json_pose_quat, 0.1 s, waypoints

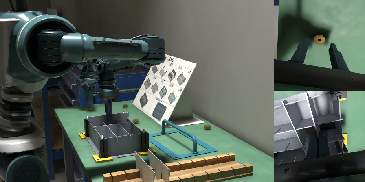R 328 16 86, 1 0 -100, 16 99 0, 1. L 408 430 49, 0 0 -100, -7 -100 0, 46. Base. Camera -262 -1315 529, 46 86 -23, 88 -48 -3
{"right": {"position": [0.328, 0.016, 0.086], "rotation": [0.005, 0.082, 0.997, -0.002], "gripper": 0.001}, "left": {"position": [0.408, 0.430, 0.049], "rotation": [0.001, -0.999, 0.037, -0.001], "gripper": 0.046}, "base": [0.000, 0.000, 0.000]}

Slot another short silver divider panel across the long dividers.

{"right": {"position": [0.328, 0.016, 0.068], "rotation": [0.006, 0.084, 0.996, 0.001]}, "left": {"rotation": [0.000, -0.999, 0.035, 0.001]}}
